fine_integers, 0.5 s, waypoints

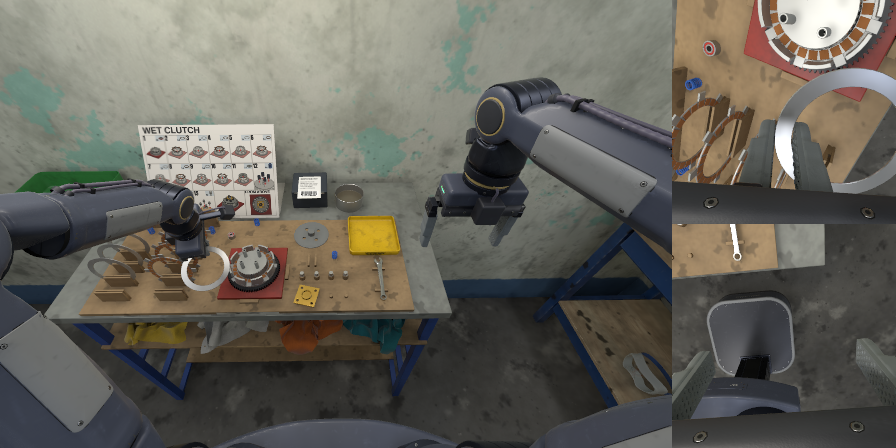R 390 -218 337, 0 0 -100, 0 -100 0, 110. L 520 310 161, 31 10 -95, -92 -21 -33, 13. Base. Camera 53 -1 723, 70 -1 -72, -1 -100 0
39011,-21784,33695,31413,-27,-21,11000,52040,31030,16051,-22370,17752,-2717,1328,0,0,0

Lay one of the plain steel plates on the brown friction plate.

38960,-21765,33717,31421,-26,-9,11000,59291,22391,11753,-21561,21406,-1422,689,-2,-6,-1
